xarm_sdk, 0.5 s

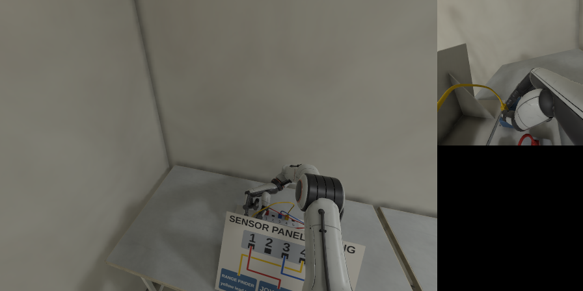R 517 143 73, -83 9 -56, 5 100 8, 0, tips 24 52 176, 23 84 178, 9 64 90, -14 61 80, -31 59 73. Base. Camera 28 177 815, 79 19 -58, 24 -97 0
arm.set_servo_cartesian([516.9, 143.1, 73.4, 171.8, -55.9, -176.1])
arm.set_gripper_position(2)
arm.move_thumb(23.8, 52.3, 175.9)
arm.move_index(22.7, 83.9, 177.6)
arm.move_middle(9.2, 63.7, 89.7)
arm.move_ring(-14.4, 60.7, 80.1)
arm.move_little(-31.1, 58.8, 73.0)
base.move(0.0, 0.0, 0.0)

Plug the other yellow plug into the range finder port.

arm.set_servo_cartesian([516.1, 142.2, 71.5, 171.7, -55.8, -176.0])
arm.set_gripper_position(0)
arm.move_thumb(21.8, 64.3, 171.8)
arm.move_index(24.3, 70.3, 173.7)
arm.move_middle(9.5, 63.7, 89.7)
arm.move_ring(-14.5, 61.2, 79.1)
arm.move_little(-30.5, 59.1, 72.6)
base.move(0.2, 0.0, 0.0)
